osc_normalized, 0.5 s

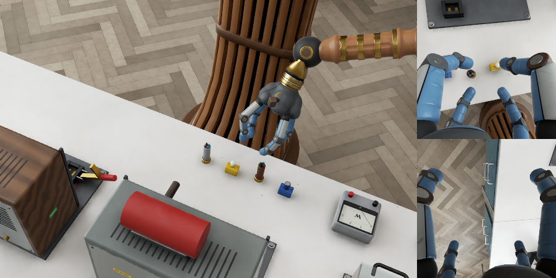R 386 -632 1233, 16 1 -99, 72 -69 11, 195, tips 0 -110 179, 109 0 179, 0 109 179, -109 0 179. L 574 219 1038, 55 -18 -81, 46 -75 48, 73, tips 0 46 179, 47 0 179, 0 -47 179, -47 0 179. Camera 1439 402 2119, -58 -22 -78, -42 91 5

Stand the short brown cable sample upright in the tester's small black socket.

[0.000, 0.003, 0.001, 0.000, 0.000, 0.000, -1.00, 0.000, 0.000, 0.000, 0.000, 0.000, 0.000, 0.000, 0.000, 0.000, 0.000, 0.000, 0.000, -0.187, 0.278, -0.092, 0.154, -0.025, -0.164, 0.25, 0.000, 0.000, 0.000, 0.000, 0.000, 0.000, 0.000, 0.000, 0.000, 0.000, 0.000, 0.000]
